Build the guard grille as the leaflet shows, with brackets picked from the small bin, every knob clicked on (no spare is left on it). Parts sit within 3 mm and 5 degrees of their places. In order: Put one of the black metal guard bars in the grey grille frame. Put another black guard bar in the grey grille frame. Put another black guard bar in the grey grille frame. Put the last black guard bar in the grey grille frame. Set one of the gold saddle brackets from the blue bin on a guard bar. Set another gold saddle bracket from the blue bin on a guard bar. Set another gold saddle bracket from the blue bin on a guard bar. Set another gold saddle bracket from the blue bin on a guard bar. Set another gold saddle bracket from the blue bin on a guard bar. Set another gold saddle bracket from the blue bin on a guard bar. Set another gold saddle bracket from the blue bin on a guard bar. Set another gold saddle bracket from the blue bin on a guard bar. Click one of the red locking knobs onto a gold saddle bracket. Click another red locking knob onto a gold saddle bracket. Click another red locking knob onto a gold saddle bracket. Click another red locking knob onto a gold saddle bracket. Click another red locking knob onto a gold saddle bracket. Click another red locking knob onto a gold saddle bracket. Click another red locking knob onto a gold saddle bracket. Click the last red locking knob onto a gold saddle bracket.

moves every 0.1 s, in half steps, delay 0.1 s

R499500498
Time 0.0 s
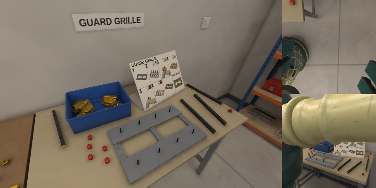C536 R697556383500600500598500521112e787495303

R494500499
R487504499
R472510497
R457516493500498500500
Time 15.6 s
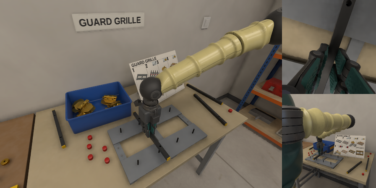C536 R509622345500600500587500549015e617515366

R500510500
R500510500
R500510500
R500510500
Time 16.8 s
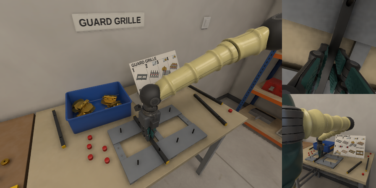C536 R509629345500600500587500549015e616520366

R500498500
hold
hold
hold
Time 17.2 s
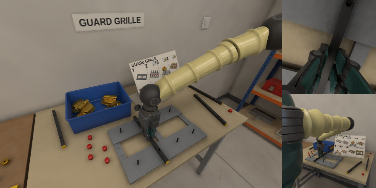C536 R509629345500600500587500549015e616520366

hold
hold
R500498500500500500525
R500500500
hold
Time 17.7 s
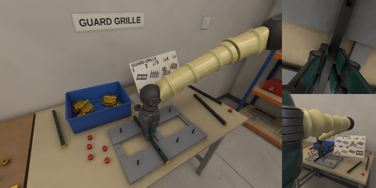C536 R509629345500600500587500549018e616520366

hold
hold
hold
R502490499
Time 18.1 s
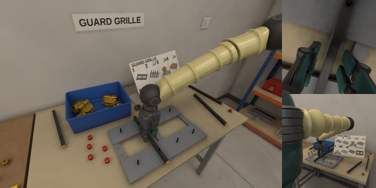C536 R509629345500600500587500549040e616520366

R500478500
R500460500500500500505
R503444501500500500504
R512432507
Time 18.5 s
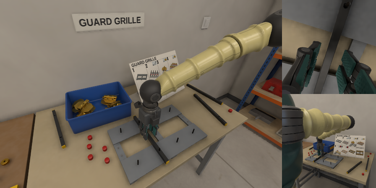C536 R509619345500600500587500549044e617514367

R526432514500502500500
R550454529500504500500
R574478543498506501500
R587490553497506499500
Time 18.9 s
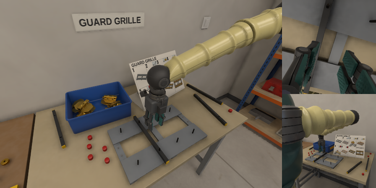C536 R519611351499600501588501547044e629506371

R591494555499506498500
R592496557500508500500
R595498557500508500500
R596500554499506498500
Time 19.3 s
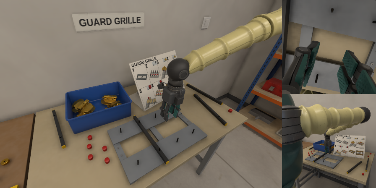C536 R540610363499600500591501542044e649502376

R596500552499506498500e593494511
R595502553501508497500
R596504554501508497500
R596504554500506500500
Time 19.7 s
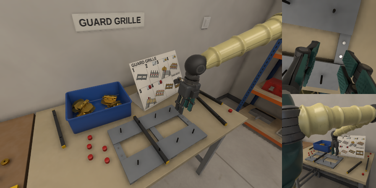C536 R563610377500600500593500537044e669501378

R592502552500506500500
R593502554500506500500e587498493
R591502555499508498500
R593502554499508498500
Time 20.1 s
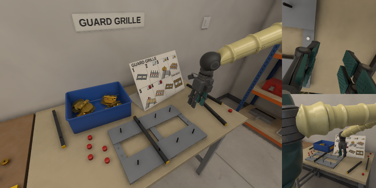C536 R583611388499600500595501532044e689500377

R596500554502506499500
R594500556502506499500e582500482
R587506553500506500500
R570526540499506498500
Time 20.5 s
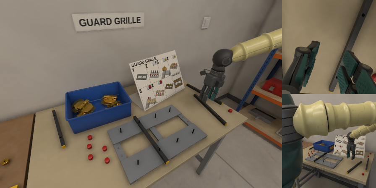C536 R601611399499600500596501528044e706499373

R550546525
R525558510
R510560501
R502546499
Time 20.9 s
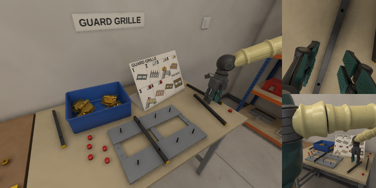C536 R608623402500600500596500526044e708505372

R498528497
R497510499
hold
hold
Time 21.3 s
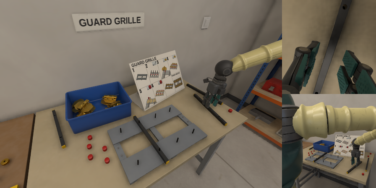C536 R608627402500600500596500526044e707507373

R499502498
R497506499501500502496
R499514498
R501518497500502500493
R501522497
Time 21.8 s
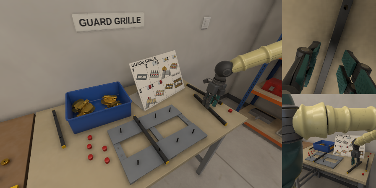C536 R608629402500600500597500526037e707509373

R500522500
R500514500
R499506498
R499502498
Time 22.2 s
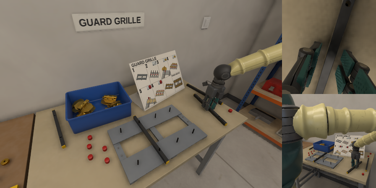C536 R608632402500600500597500526037e706510373

hold
hold
R500500500500500500463
hold
hold
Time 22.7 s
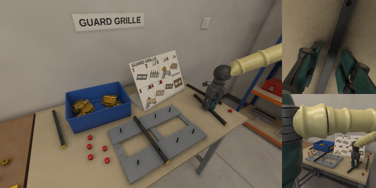C536 R608633402499600500597500526029e706511373

hold
hold
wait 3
R499490498
R501480497
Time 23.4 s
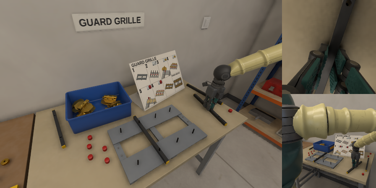C536 R608632402500600500597500526015e706510373

R501462497e515484497
R499444498
R493428497
R487420494
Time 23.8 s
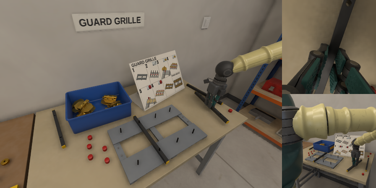C536 R608624401499600500597501526015e709504372

R474432486500498500500
R460448479500496500500
R441470469500494500500
R424486461499492498500
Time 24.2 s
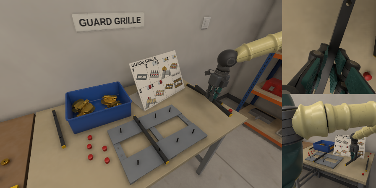C536 R602610398499600501596501527015e705498373

R415494455499492498500e432506516
R413494452500492500500
R415496451501492502500
R416496452501492502500
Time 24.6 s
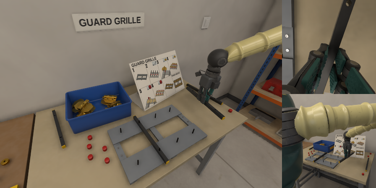C536 R584609388500600500594500533015e689498376

R415500451500492500500
R417498450500492500500
R419496453500492500500
R421494456498492501500e427512502
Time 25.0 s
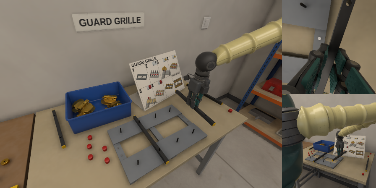C536 R565609377500600501592500539015e671499378

R417496454498492501500
R412498450501492502500
R412502450503492501500
R415500455500492500500
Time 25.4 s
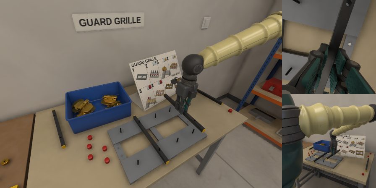C536 R547609367500600500590500544015e653501377

R428510459498494501500
R443520464501494502500
R466534477501496502500
R487542487
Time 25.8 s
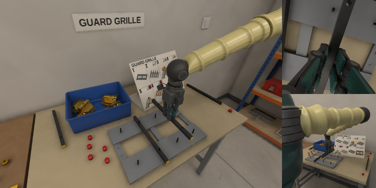C536 R532614358500600500587500549015e640505375

R499536498
R503524501
R500510500
hold
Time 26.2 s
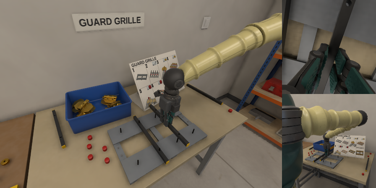C536 R532620358500600500587500549015e639509374

hold
hold
R502498499
hold
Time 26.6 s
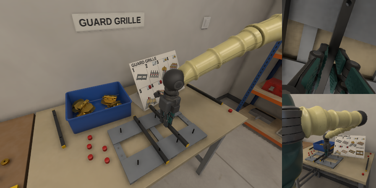C536 R531620358500600500587500549015e639509374

R501500497
R502502496
R504504495
R502506496
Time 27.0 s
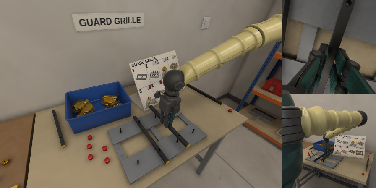C536 R532620358500600500587500549015e639509374

R500510500
R500498500
hold
hold
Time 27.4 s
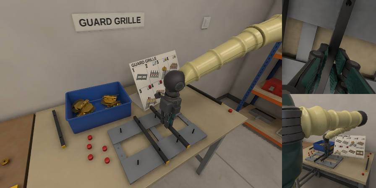C536 R532620358500600500587500549015e639509374

hold
hold
hold
hold
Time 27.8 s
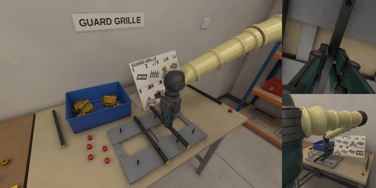C536 R532620358500600500587500549015e639509374

R498498501
hold
R498498501
R497498502
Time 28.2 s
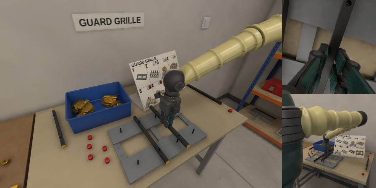C536 R532620358500600500587500549015e639509374

R497502502
R500506500
R500508500
R498508501
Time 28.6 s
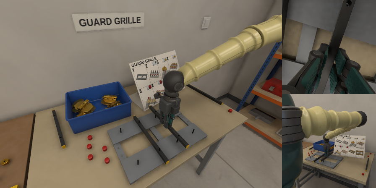C536 R532622358500600500587500549015e638510374

R500508500
R500508500
R500510500
R500510500
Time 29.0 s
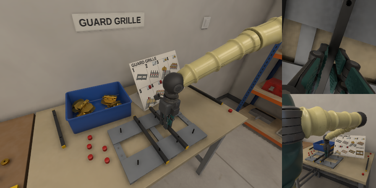C536 R532624358500600500587500549015e638511374

R502508499
R502506499
R500508500
R500508500
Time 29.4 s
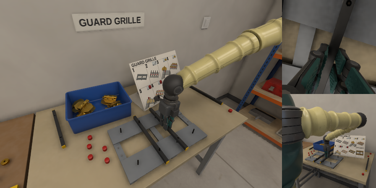C536 R532626358500600500587500549015e638513374

R500508500
R500506500
R500506500
R498508501
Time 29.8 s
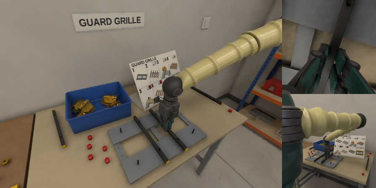C536 R532628358500600500587500549015e637514374

R498508501
R498506501
R501504502
R500498500
hold
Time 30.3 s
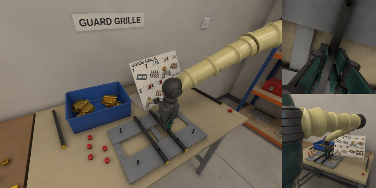C536 R532629358500600500587500549015e637515374

hold
hold
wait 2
R498500501500500500525
hold
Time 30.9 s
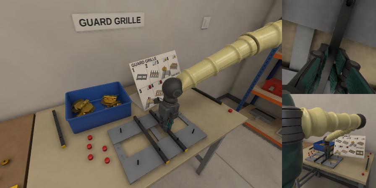C536 R532629358500600500587500549021e637515374

hold
hold
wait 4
R502492499
R501480497500500500505
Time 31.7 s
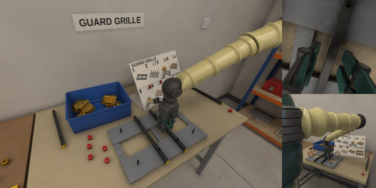C536 R532629358500600500587500549040e637514374

R501460497
R502444499500500500504
R508436504
R517438515
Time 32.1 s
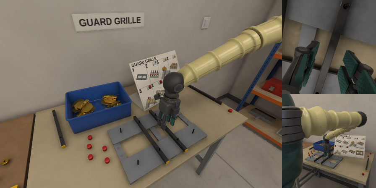C536 R532619358499600500587500549044e640507375

R535452535
R554472553499498498500
R567490566
R573498574500498500500
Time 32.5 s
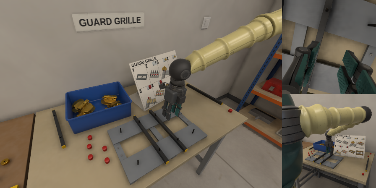C536 R541610367500600500587500550044e652502377

R575502578
R574502576500498500500
R573502574
R573502571e568504501
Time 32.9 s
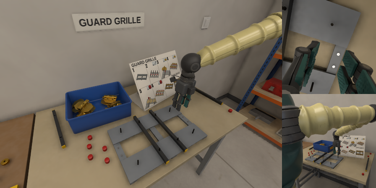C536 R557611383499600500586501551044e668501378

R577502569502498499500
R578502568
R575500570500498500500
R573500571
